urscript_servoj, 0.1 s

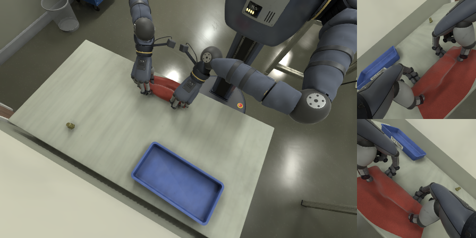R joints 29 66 -43 122 51 -55 33, 475 -243 896, -1 10 -99, 95 32 3, 37, tips 15 21 125, 24 73 126, 7 73 126, -10 41 66, -21 39 59. L joints 78 7 -101 106 -144 80 -79, 458 -106 896, 0 -11 -99, -99 14 -2, 38, tips 15 -20 124, 24 -73 125, 6 -73 125, -10 -40 67, -21 -39 60. Torso joints 706. Camera 756 48 1536, -33 -16 -93, -54 84 5
servoj([0.5052, 1.1532, -0.7492, 2.1287, 0.8973, -0.9624, 0.5828]) # right
rq_move(157) # right
set_thumb([0.015, 0.021, 0.125]) # right
set_index([0.024, 0.073, 0.126]) # right
set_middle([0.007, 0.073, 0.126]) # right
set_ring([-0.010, 0.041, 0.066]) # right
set_little([-0.021, 0.039, 0.059]) # right
servoj([1.3667, 0.1304, -1.7560, 1.8458, -2.5056, 1.4022, -1.3828]) # left
rq_move(154) # left
set_thumb([0.015, -0.020, 0.124]) # left
set_index([0.024, -0.073, 0.125]) # left
set_middle([0.006, -0.073, 0.125]) # left
set_ring([-0.010, -0.040, 0.067]) # left
set_little([-0.021, -0.039, 0.060]) # left
set_torso([0.706])

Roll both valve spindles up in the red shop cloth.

servoj([0.5101, 1.1555, -0.7466, 2.1319, 0.9036, -0.9678, 0.5825]) # right
rq_move(156) # right
servoj([1.3707, 0.1304, -1.7527, 1.8479, -2.5006, 1.4049, -1.3842]) # left
rq_move(155) # left
set_ring([-0.010, -0.041, 0.067]) # left
set_little([-0.021, -0.039, 0.059]) # left
